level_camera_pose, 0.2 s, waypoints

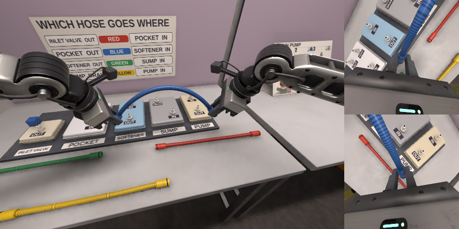R 139 267 354, -32 86 39, 30 -30 91, 20. L -177 268 313, 19 86 48, 54 32 -78, 20. Base. Head 0 39. Camera 1264, 0 63 78, 100 0 0
R535567339468586539530470591020 L456567328519586548554532422020 B500500500 E500500

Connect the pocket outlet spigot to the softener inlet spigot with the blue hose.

R524566341460580544540472587000 L449566332526580555563529428000
